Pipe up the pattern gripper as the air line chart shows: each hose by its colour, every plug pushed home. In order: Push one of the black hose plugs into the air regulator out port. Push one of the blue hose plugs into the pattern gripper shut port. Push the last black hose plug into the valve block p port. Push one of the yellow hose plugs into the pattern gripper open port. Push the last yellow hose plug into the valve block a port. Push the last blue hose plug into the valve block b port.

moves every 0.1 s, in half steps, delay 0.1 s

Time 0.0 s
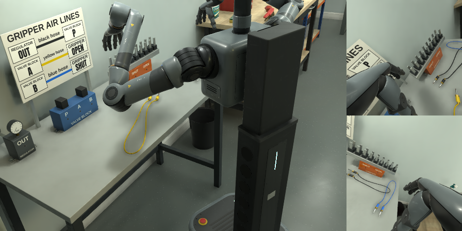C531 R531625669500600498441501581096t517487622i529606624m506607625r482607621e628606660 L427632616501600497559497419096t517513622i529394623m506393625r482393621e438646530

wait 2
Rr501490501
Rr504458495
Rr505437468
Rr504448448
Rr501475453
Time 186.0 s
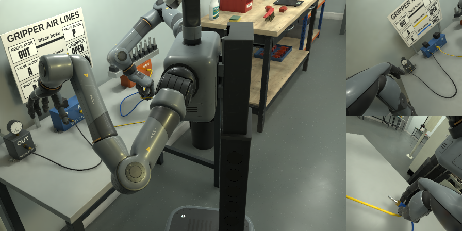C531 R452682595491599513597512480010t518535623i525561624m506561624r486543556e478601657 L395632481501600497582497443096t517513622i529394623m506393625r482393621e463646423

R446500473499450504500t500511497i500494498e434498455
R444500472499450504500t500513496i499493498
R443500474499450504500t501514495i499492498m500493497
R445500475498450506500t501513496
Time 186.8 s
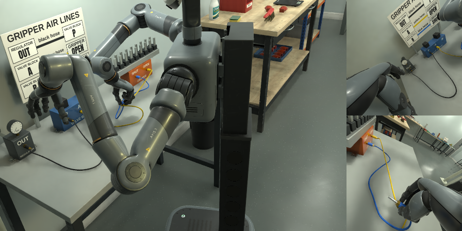C531 R428682583480598499584518551009t517535623i525561625m506561624r486543556e455602639 L395632481501600497582497443096t517513622i529394623m506393625r482393621e463646423

R448526499498452503500
R456532511497456505500
R465530520497462505500
R467522524499478502500
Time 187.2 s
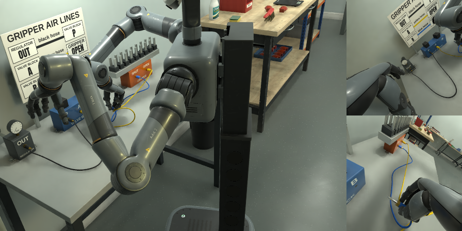C531 R417687582480597490561521577009t517535623i525560624m506561625r486543556e451603635 L395632480501600497582497443096t517513622i529394623m506393625r482393621e463646423

R468512522
R479506513t501510496i500494498m500494497
R492502504499500502500
hold
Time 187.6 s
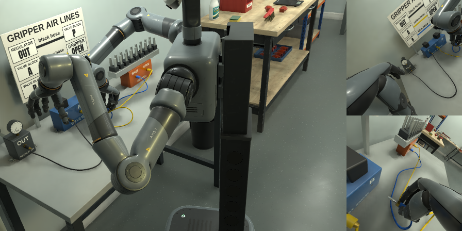C531 R411691587480597487553521582009t517535623i525560625m506561625r486543556e451604636 L395632481501600497582497443096t517513622i529394623m506393625r482393621e463646423

Rt501511497m500495498
hold
hold
hold
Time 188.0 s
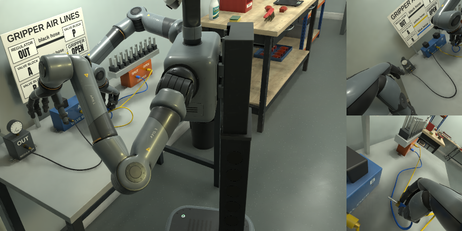C531 R411691587480597487552522582009t517534623i525560624m506561624r486543556e452604636 L395632481501600497582497443096t517513622i529394623m506393625r482393621e463646423

hold
hold
hold
hold
R485498512
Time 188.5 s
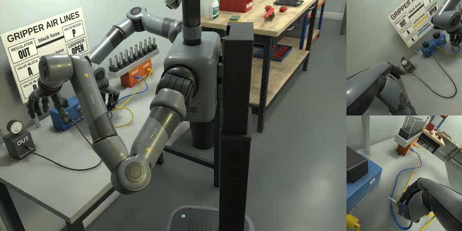C531 R410691587480597487552522582009t517535623i525560624m506561624r486543556e452604636 L395632481501600497582497443096t517513622i529394623m506393625r482393621e463646423

R470498523
R464498529499500497500
R465498527
R472498520500500500500
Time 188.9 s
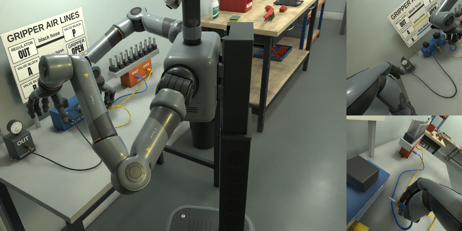C531 R404690591481597486553522582009t517535623i525560624m506561624r486543556e452604636 L395632481501600497582497443096t517513622i529394623m506393625r482393621e463646423

R482498512
R488498507
R491498506t502512496
R491500506
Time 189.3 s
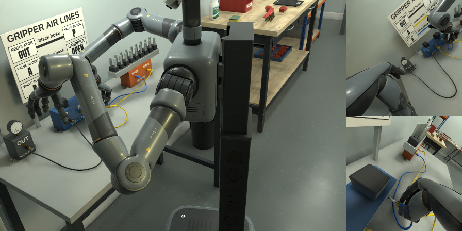C531 R401690594481597486553522582009t517535623i525560624m506561624r486543556e452605636 L395632481501600497582497443096t517513622i529394623m506393625r482393621e463646423

R492500504
R496500502
hold
hold
hold
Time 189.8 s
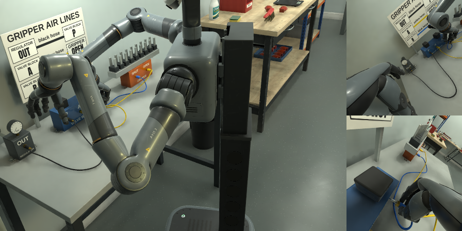C531 R399690595481597487553522582009t517535623i525560624m506561624r486543556e451605636 L395632481501600497582497443096t517513622i529394623m506393625r482393621e463646423

hold
R491500506t502514495m500494498
R483500510t503521492i499490497m500490496r500500501
R480500515t503523491i499489496
R477500516m500489495
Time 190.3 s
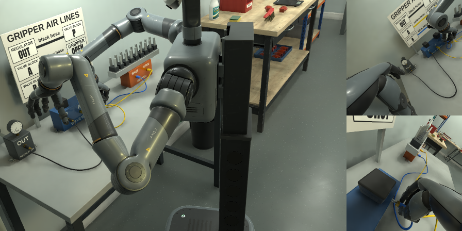C531 R398690596481597486553522582008t517536623i525560624m506561625r486543556e451605635 L395632481501600497582497443096t517513622i529394623m506393625r482393621e463646423

R474500517t505525489i499487495m500487494
R476502518t506528487i499486494m500486493r500500499
R476502518t507531485i499485494m500485493
R478508514t507523490i499490496m500489495
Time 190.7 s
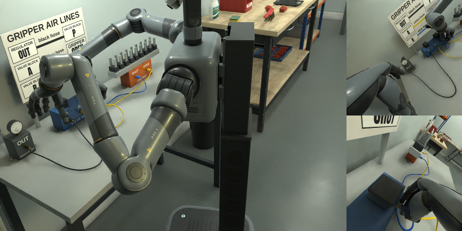C531 R394689598481597486553522582002t515539622i524557623m506558624r486543557e451605635 L396632480501600497582498443096t517513622i529394623m506393625r482393621e463646423

R479512513t505517493i499493498m500491496r500500501
R481512511t505513495i500496499m500493497
R483514510t504507498i500499500m500495498r500500502
Rt504502499i500501500m500498499r500499502
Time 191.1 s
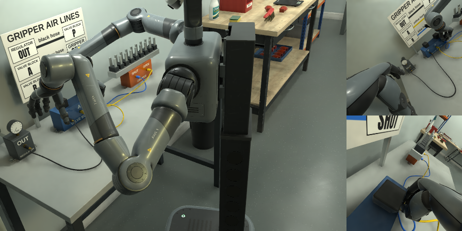C531 R393688599481597486553522582000t514544620i524553622m506557623r486543557e451605635 L396631480501600498582498443096t517513622i529394623m506393625r482393621e463646423

R492514504t504497501i500504501m500501500r500499503
R500514500e498494496
R505514496r500499503e498494496
R512510493t501499501m500499500r500499503
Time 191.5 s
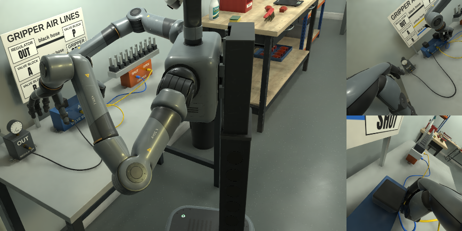C531 R393689599480597487553522582000t516541621i524555623m506558623r487542560e451605635 L396632480501600497582497443096t517513622i529394623m506393625r482393621e463646423

hold
hold
hold
hold
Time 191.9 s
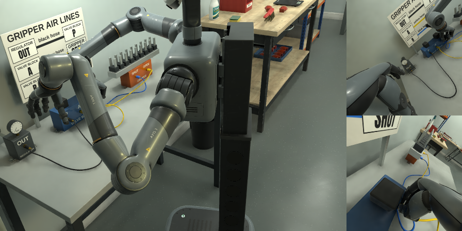C531 R394689599480597487553522582000t519541621i524557623m506558624r487541563e451604635 L395632481501600497582497443096t517513622i529394623m506393625r482393621e463646423

hold
R500500500500500500500
hold
Rt499500500i500499500
Rt500501500m500499500
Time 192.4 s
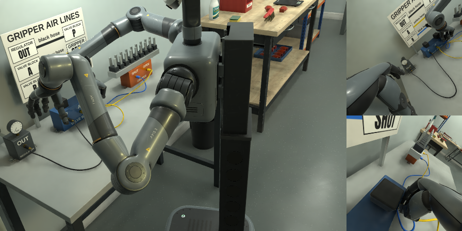C531 R394688599480597487553522582000t518541622i524557624m506558624r487541563e451604635 L395632481501600497582497443096t517513622i529394623m506393625r482393621e463646423

hold
R500500500t499500500
Rt499501500
Rt499500500
Rt500501500
hold
R502508497t500498500i500502500m500501500r500500501
R506514494t499492501i501506501m500504500r500500502
R505512496499500497500t499488502i501508501m500507501r500500504
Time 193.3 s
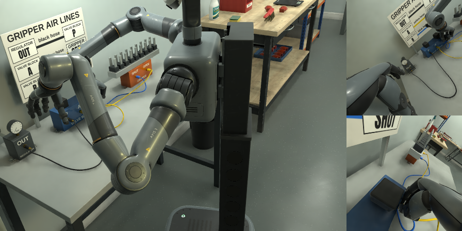C531 R394689599479597487553522582000t518541622i524557623m506558624r487541563e451604635 L395632481501600497582497443096t517513622i529394623m506393625r482393621e463646423

Rt498487502i501507501m500507501
Rt499490501
Rt499495500
Rt500499500
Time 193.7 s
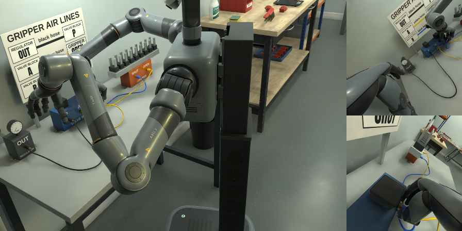C531 R394690598481597487553522582022t517527623i525565625m506566625r487541567e450604635 L395632481502600497582497443096t517513622i529394623m506393625r482393621e463646423

R501500498t500501500
R504502498
R506504494
R512506493
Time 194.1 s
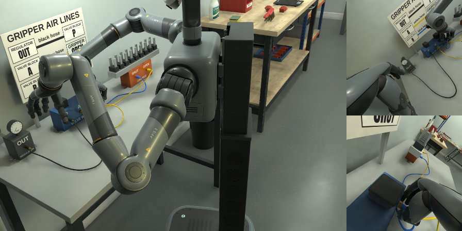C531 R395690598481597487553522582022t517528623i525565625m506566625r487541567e450605635 L395632481501600497582497443096t517513622i529394623m506393625r482393621e463646423

R517506490
R516504491
R510504492
R505502496
